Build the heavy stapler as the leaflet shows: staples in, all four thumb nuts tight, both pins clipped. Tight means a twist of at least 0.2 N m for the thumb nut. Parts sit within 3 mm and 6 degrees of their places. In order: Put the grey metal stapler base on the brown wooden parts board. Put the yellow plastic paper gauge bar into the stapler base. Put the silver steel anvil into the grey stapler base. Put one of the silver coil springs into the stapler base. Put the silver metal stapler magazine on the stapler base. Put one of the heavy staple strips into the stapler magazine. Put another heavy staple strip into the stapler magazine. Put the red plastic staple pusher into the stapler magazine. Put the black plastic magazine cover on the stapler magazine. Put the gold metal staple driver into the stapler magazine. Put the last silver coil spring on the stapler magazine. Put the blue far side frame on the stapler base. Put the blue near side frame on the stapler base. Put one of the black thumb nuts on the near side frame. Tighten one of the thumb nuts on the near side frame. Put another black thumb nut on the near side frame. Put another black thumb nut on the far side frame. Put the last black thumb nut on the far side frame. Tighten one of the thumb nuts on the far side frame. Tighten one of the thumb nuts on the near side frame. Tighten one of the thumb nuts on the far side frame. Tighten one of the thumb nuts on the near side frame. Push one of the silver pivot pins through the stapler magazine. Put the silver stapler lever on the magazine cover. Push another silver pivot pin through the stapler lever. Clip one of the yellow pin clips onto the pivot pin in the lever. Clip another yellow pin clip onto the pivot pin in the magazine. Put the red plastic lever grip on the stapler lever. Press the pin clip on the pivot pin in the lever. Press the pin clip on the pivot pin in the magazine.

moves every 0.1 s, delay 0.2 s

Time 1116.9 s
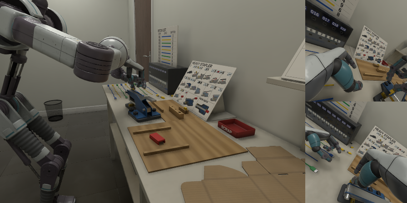C517 R478561544500600503591499541004t522541654i524575655m508554593e455513415 L480573581528544415405500469034t521480653i521405654m509445593e355515686

hold
R500501499
hold
hold
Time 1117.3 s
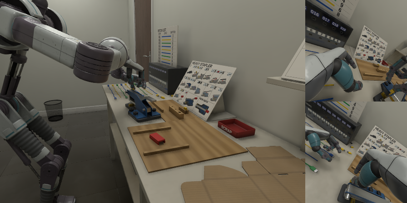C517 R478561544500600503591499541004t521541654i524575655m508554593e455514415 L480573581528544415405500469034t521480653i521405654m509445593e355515686

hold
Rt500499500
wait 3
Rt500499500
hold
R500501500
R500500500
R500499500
R500498500e501495499
R500496500
R500495500
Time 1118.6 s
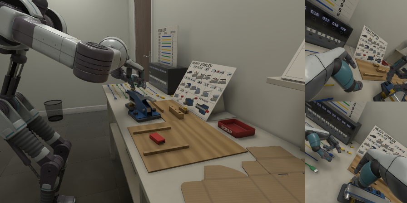C517 R478561543500600503591499541003t521541653i524575655m508554593e455514415 L480573581528544415405500469034t521480653i521405654m509445593e355515686

R499496500
R500496500
R500497500
R500498500
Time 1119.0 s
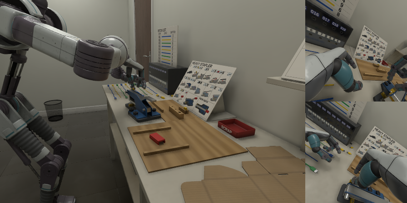C517 R478559543500600503591499541004t521541653i524575655m508554593e455512415 L480573581528544415405500469034t521480653i521405654m509445593e355515686

hold
hold
hold
R503498500500498500500t500497500i499503500
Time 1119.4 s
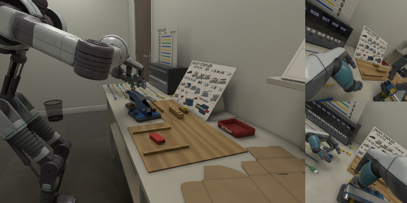C517 R478558543500600503591499541004t521541653i524575655m508554593e455512415 L480573581528544415405500469034t521480653i521405654m509445593e355515686

R507495500500495500500t500494500i499506500
R513490499499490500500t500492500i499509500
R519488497498486500500
R523488495498484500500t500496500
R526490492499483499500
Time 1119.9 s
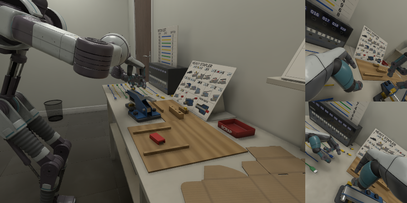C517 R480557543500600502588499547011t521536653i523581655m509554593e455509413 L480573581528544415405500469034t521480653i521405654m509445593e355515686

R528496486500482499500e492485479
R530502480500482498500
R532506477500482498500
R532507478500482498500
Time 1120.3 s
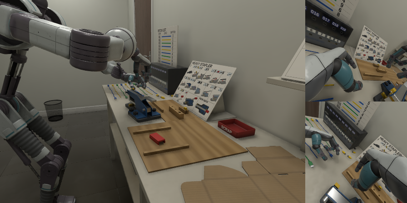C517 R490553540501600499574500567017t521532653i523584655m509554593e454503408 L480573581528544415405500469034t521480653i521405654m509445593e355515686

R534506479500483498500
R534506478499483497500
R533506477499483497500e497492492
R532505478499482497500
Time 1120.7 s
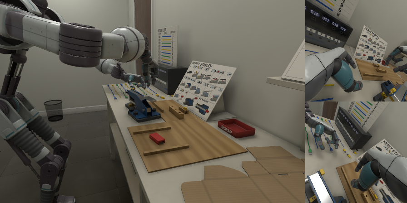C517 R503555531504600499555499583017t521532653i523585655m509554593e450500401 L480573581528544415405500469034t521480653i521405654m509445593e355515686

R532506478499482498500
R532506478499482498500
R531507478499483498500
R531506479499483497500
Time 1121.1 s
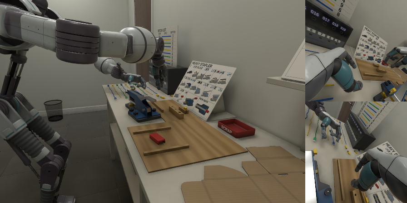C517 R517557522508600499533498594017t521532653i523585655m509554593e450498399 L480573581528544415405500469034t521480653i521405654m509445593e355515686

R531506479499482497500
R531507480499482498500
R531512483501483499500
R530517487502483501500e512511526
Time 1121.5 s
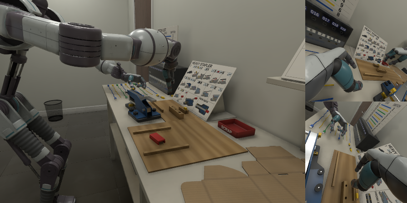C517 R529560513512599500508499600017t521532653i523585655m509554593e451500402 L480573581528545415405500469034t521480653i521405654m509445593e355515686

R530524489503483503500
R531523492504484503500
R525527494503486503500
R518524496502490502500
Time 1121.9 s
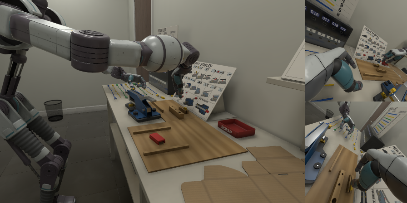C517 R542566507510599507484495599017t521532653i523585655m509554593e456505412 L480573581528544415405500469034t521480653i521405654m509445593e355515686

R510519498501494501500
R503514499
R500509499
R499506499
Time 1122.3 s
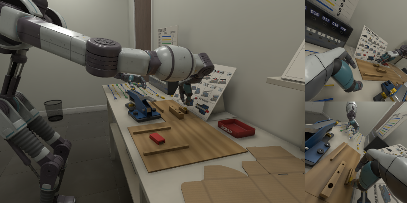C517 R549576505505599513469489595017t521532653i523585655m509554593e461511426 L480573581528544415405500469034t521480653i521405654m509445593e355515686

R500503500
hold
hold
hold
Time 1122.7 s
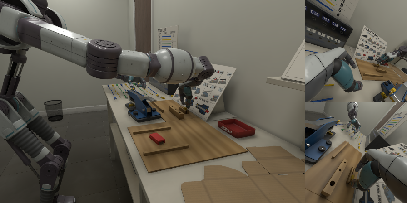C517 R549578505505599512469490594017t521532653i523585655m509554593e461512426 L480573581528544415405500469034t521480653i521405654m509445593e355515686

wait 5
R500501500
R500502500500501500500
R500503500e500498498
R500504499500501500500
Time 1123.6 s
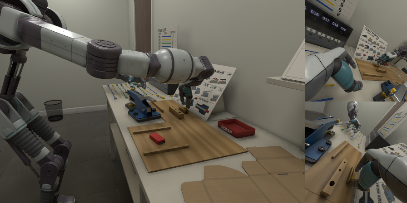C517 R549578505505599512469490595017t521532653i523585655m509554593e461512426 L480573581528544415405500469034t521480653i521405654m509445593e355515686

R501504499500501500500
R500506499500502500500
R500505500500502500500
R500505499500502500500
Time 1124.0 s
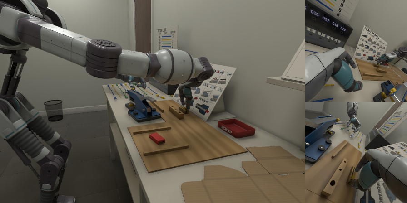C517 R549580504505599512470490595017t521532653i523585655m509554593e461512426 L480573581528544415405500469034t521480653i521405654m509445593e355515686

R501504499
R500504499500501500500
R500503500500501500500
R500502500
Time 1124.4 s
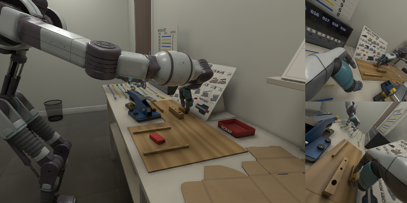C517 R549582504505599512473490596017t521532653i523585655m509554593e460513426 L480573581528544415405500469034t521480653i521405654m509445593e355515686

hold
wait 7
Rt500504500i500495500
Rt500506500i500493500
hold
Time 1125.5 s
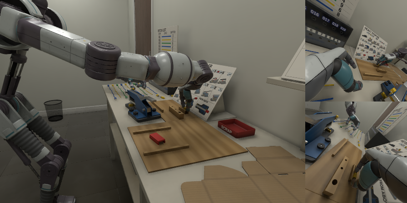C517 R550583504505599512474490596017t521532653i523585655m509554593e460514425 L480573581528544415405500469034t521480653i521405654m509445593e355515686

Rt500505500i501493500
Rt500504500i501493500
Rt500504500i501493500
Rt500501500i500496499
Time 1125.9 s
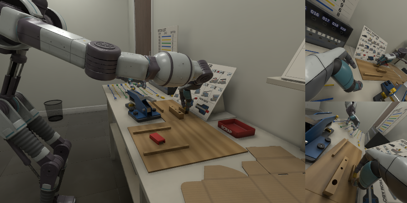C517 R549583504505599512474490596008t521537653i523578655m509554593e460514425 L480573581528544415405500469034t521480653i521405654m509445593e355515686

Rt501505499i501494498m500500498
Rt501507498i501492497m500499496
hold
Rt501509498i502491498m500500496
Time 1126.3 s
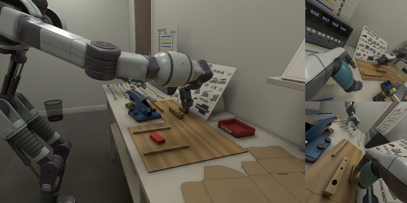C517 R549583504505599512474490596006t521538654i524575656m509554593e460514425 L480573581528544415405500469034t521480653i521405654m509445593e355515686

Rt501508498m500500496
hold
Ri501490497m500500496
R500501500m500500496
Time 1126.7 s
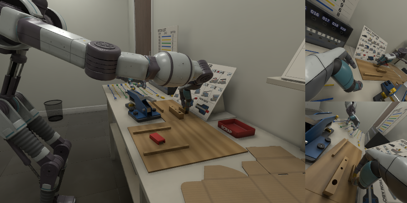C517 R550583504505599512474490596005t521539653i524574656m509554587e460514425 L480573581528544415405500469034t521480653i521405654m509445593e355515686

Rm500500496
Ri501493498m500500496
hold
R501500500
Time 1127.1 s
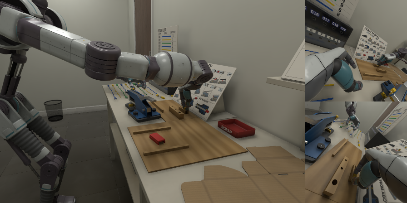C517 R549583504505599512474490596002t521540653i524572655m509554583e460514425 L480573581528544415405500469034t521480653i521405654m509445593e355515686

R501499500m500502498
R500498500
R500497500
R500496500
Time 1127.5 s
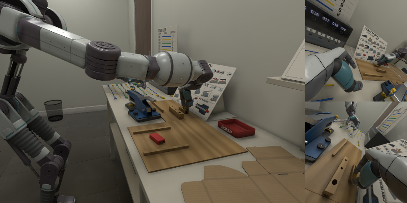C517 R550583504505599512474490596003t521540653i524572655m509554580e460514426 L480573581528544415405500469034t521480653i521405654m509445593e355515686

R500496500
R500496500
R500497500
R500497500
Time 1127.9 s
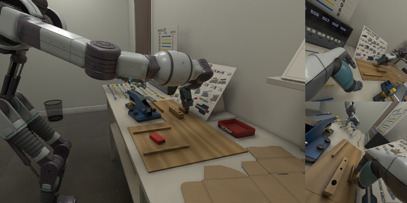C517 R550581504505599512474490596003t521540653i524572655m509556579e460513425 L480573581528544415405500469034t521480653i521405654m509445593e355515686

R500497500
R500496500
R500496500
R500496500
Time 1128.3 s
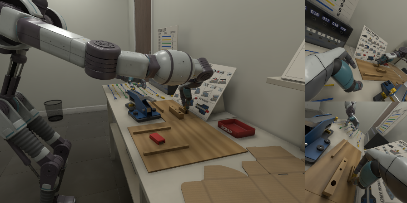C517 R550580504505599512474490596003t521540653i524572655m509556579e460513425 L480573581528544415405500469034t521480653i521405654m509445593e355515686

R501495500
R501494500
R501493500
R500494500
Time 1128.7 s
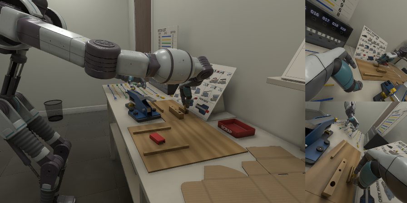C517 R550578504505599512474490596003t521540653i524572655m509556579e460512424 L480573581528544415405500469034t521480653i521405654m509445593e355515686

R500495500
R500497500
hold
hold
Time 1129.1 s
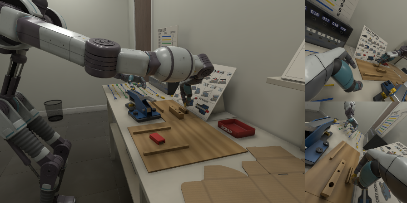C517 R550576504506599512474490596003t521540653i524572655m509556579e460511424 L480573581528544415405500469034t521480653i521405654m509445593e355515686

hold
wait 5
R498495500
R496489499e499492491
R490479498
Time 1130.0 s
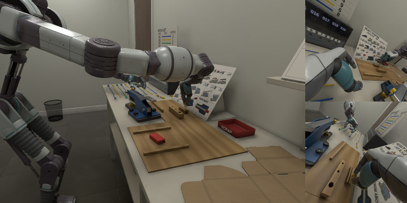C517 R550575504505599512474490596003t521540653i524572655m509556579e460511424 L480573581528544415405500469034t521480653i521405654m509445593e355515686

R483473496499499502500
R474476493498497504500
R467484491497496506500
R463491489497495508500e491493480
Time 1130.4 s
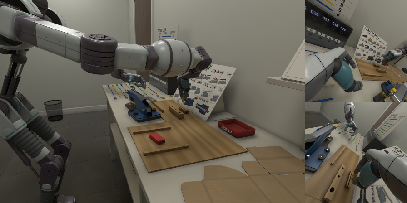C517 R545567503504599511473491596003t521540653i524572655m509556579e459507418 L480573581528544415405500469034t521480653i521405654m509445593e355515686

R463492490497495508500t500508498
R463492490496495508500
R462492490496495508500
R461491489497494508500e492494484
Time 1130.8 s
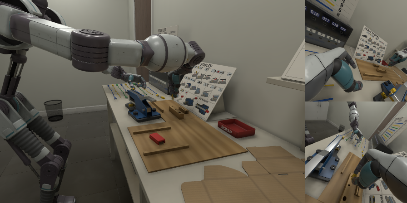C517 R530562499495600506468492594003t521540653i524572655m509556579e455504410 L480573581528544415405500469034t521480653i521405654m509445593e355515686

R462493488497494508500
R468498490497496507500
R476504493498497506500
R484509495
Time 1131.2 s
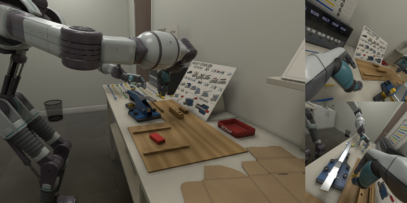C517 R514559495485599501462494592003t520540653i524572655m509556579e451502403 L480573581528544415405500469034t521480653i521405654m509445593e355515686

R491512497
R494513498
R495512498
R494512497
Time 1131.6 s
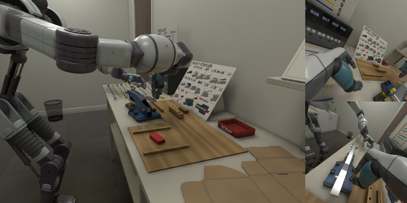C517 R508563493482598499460493592003t520540653i524572655m509556579e448504399 L480573581528544415405500469034t521480653i521405654m509445593e355515686

R494511498e498501497
R496509498
R498505499
hold
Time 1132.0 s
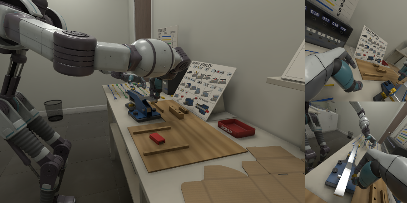C517 R505568492481598499460493591003t520540653i524572655m509556579e447506398 L480573581528544415405500469034t521480653i521405654m509445593e355515686

hold
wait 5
Rt502507498
hold
R499501499
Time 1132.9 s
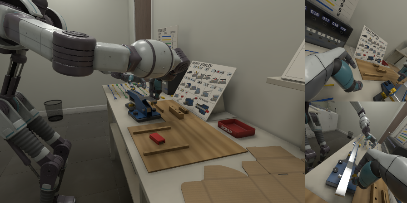C517 R505569492481598499460493592003t520540653i524572655m509556579e446506398 L480573581528544415405500469034t521480653i521405654m509445593e355515686

R499501499499500500500
R499502498
R499502499499501500500
R498503498
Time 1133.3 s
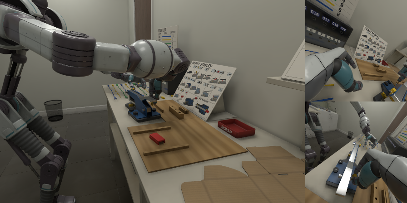C517 R505569491481598499460493592003t521540653i524572655m509556579e446506398 L480573581528544415405500469034t521480653i521405654m509445593e355515686

R498502499
R499503499500501500500
R499503499
R499503498499501499500
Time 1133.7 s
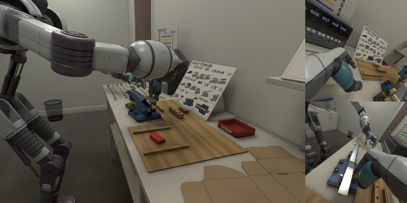C517 R504570491481598498461494592003t521540653i524572655m509556579e446506397 L480573581528544415405500469034t521480653i521405654m509445593e355515686

R499502499
hold
R500502500
R500502500
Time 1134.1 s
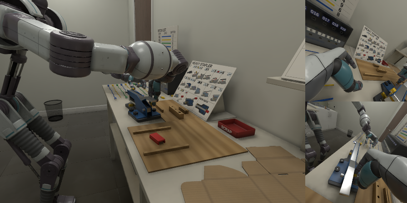C517 R504571490482598498462495592003t521540653i524572655m509556579e445506396 L480573581528544415405500469034t521480653i521405654m509445593e355515686

R499502500
R499501500
hold
hold
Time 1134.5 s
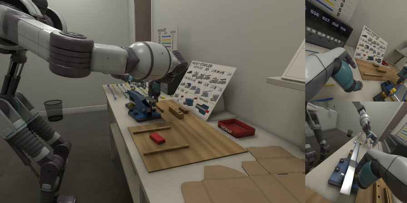C517 R503572490482598498462495592003t521540653i524572655m509556579e445506396 L480573581528544415405500469034t521480653i521405654m509445593e355515686

hold
hold
hold
hold
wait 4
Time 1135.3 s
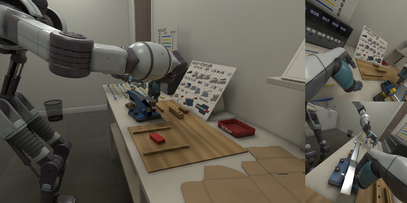C517 R503572490482598498462495592003t521540653i524572655m509556579e445506396 L480573581528544415405500469034t521480653i521405654m509445593e355515686

R500501499
hold
R500502500
hold
R500502500
hold
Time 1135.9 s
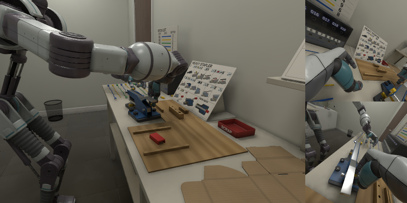C517 R503572490482598498462495592003t521540653i524572655m509556579e445507396 L480573581528544415405500469034t521480653i521405654m509445593e355515686

R501501500
R501501500
hold
R500502500
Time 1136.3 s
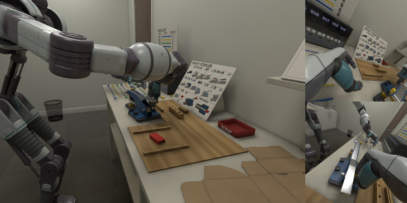C517 R504573490482598498462495592003t521540653i524572655m509556579e445507396 L480573581528544415405500469034t521480653i521405654m509445593e355515686

hold
R500502500
hold
R500501499
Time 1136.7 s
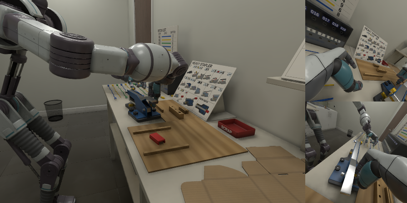C517 R504573490482598498462495592003t521540653i524572655m509556579e445507396 L480573581528544415405500469034t521480653i521405654m509445593e355515686

hold
hold
R501501500
hold
